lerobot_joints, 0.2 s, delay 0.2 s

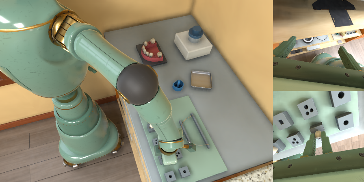R joints 36 112 -111 96 137 -21 -4, 28 -639 938, 0 0 -100, -67 -75 0, 16. L joints -12 21 -36 97 -143 39 -53, 267 32 804, 32 -69 -65, -86 -50 11, 110. Torso joints 462. Base. Camera -229 -713 1787, 42 36 -83, 64 -77 -1
{"right_j1.pos": 35.7, "right_j2.pos": 111.9, "right_j3.pos": -111.0, "right_j4.pos": 96.5, "right_j5.pos": 137.0, "right_j6.pos": -21.2, "right_j7.pos": -4.0, "right_grip.pos": 14, "left_j1.pos": -11.5, "left_j2.pos": 21.0, "left_j3.pos": -36.2, "left_j4.pos": 97.2, "left_j5.pos": -143.3, "left_j6.pos": 38.7, "left_j7.pos": -53.5, "left_grip.pos": 100, "t1.pos": 462.2, "forward.pos": 0.0, "left.pos": 0.0, "turn_left.pos": 0.0}

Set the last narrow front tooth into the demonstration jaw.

{"right_j1.pos": 34.4, "right_j2.pos": 115.6, "right_j3.pos": -108.2, "right_j4.pos": 98.8, "right_j5.pos": 136.7, "right_j6.pos": -23.7, "right_j7.pos": -2.9, "right_grip.pos": 0, "left_j1.pos": -11.5, "left_j2.pos": 21.0, "left_j3.pos": -36.2, "left_j4.pos": 97.1, "left_j5.pos": -143.2, "left_j6.pos": 38.7, "left_j7.pos": -53.5, "left_grip.pos": 100, "t1.pos": 462.2, "forward.pos": 0.0, "left.pos": 0.0, "turn_left.pos": 0.0}
